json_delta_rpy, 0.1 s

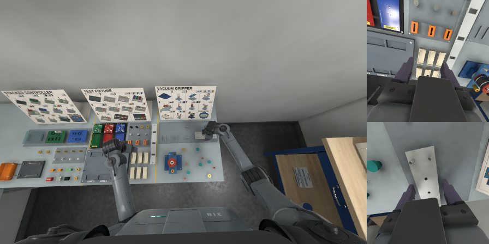R 413 -187 34, 0 0 -100, 100 -1 0, 71. L 299 349 155, 0 0 -100, 0 -100 0, 71. Base. Camera 212 -2 980, 31 -1 -95, -3 -100 0

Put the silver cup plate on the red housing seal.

{"right": {"position": {"x": 0.3, "y": 0.0, "z": -2.0}}}
